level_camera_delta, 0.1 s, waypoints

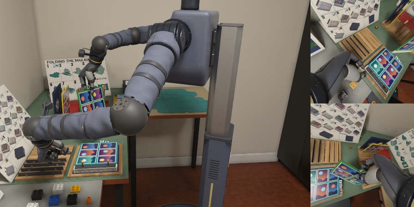R -290 371 1137, 19 97 -16, -85 25 46, 0, tips 15 38 124, 24 53 126, 6 54 125, -10 42 56, -22 41 51. L -319 510 833, 56 66 49, 83 -45 -33, 0, tips 15 -36 124, 16 -58 125, 7 -44 74, -10 -40 66, -21 -39 60. Base. Camera 631, 1 35 94, 100 -2 0

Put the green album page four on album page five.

R505507491491525486499t501515494i497491496m500494497r500499501l500500500 L484495501498525520501t500499500i500500500m500500500r500500500l500500500 B500500500
